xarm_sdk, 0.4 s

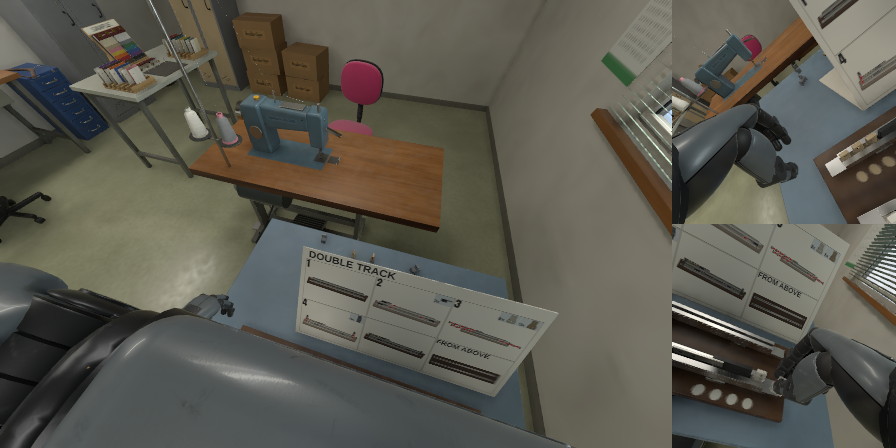R 56 -314 70, 8 18 -98, 98 -19 5, 1, tips 16 35 123, 24 52 125, 6 53 125, -14 43 56. L 165 344 128, -1 0 -100, -100 1 1, 29, tips 17 -24 124, 26 -70 125, 6 -70 125, -13 -40 67. Base. Camera 120 21 745, 56 17 -81, 29 -96 0
right.set_servo_cartesian([55.7, -314.3, 69.8, 177.2, -11.0, 79.4])
right.set_gripper_position(7)
right.move_thumb(16.3, 35.3, 123.3)
right.move_index(23.9, 51.9, 124.9)
right.move_middle(5.6, 53.2, 124.6)
right.move_ring(-13.6, 42.8, 56.2)
left.set_servo_cartesian([165.3, 344.0, 128.1, 179.7, -0.1, -90.6])
left.set_gripper_position(258)
left.move_thumb(17.1, -24.3, 123.7)
left.move_index(25.6, -69.8, 125.0)
left.move_middle(5.6, -70.1, 125.0)
left.move_ring(-13.1, -40.4, 66.7)
base.move(0.0, 0.0, 0.0)

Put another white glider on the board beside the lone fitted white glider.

right.set_servo_cartesian([55.9, -312.6, 68.5, 176.9, -11.1, 82.0])
right.set_gripper_position(3)
right.move_thumb(17.6, 43.9, 120.4)
right.move_index(22.9, 45.3, 122.7)
right.move_middle(5.6, 50.9, 123.3)
right.move_ring(-13.4, 42.4, 56.5)
left.set_servo_cartesian([165.1, 344.0, 128.2, 179.7, -0.1, -90.6])
left.set_gripper_position(259)
left.move_thumb(16.7, -23.8, 123.8)
left.move_index(26.0, -69.8, 125.0)
left.move_ring(-13.2, -40.4, 66.2)
base.move(0.0, 0.1, 0.0)
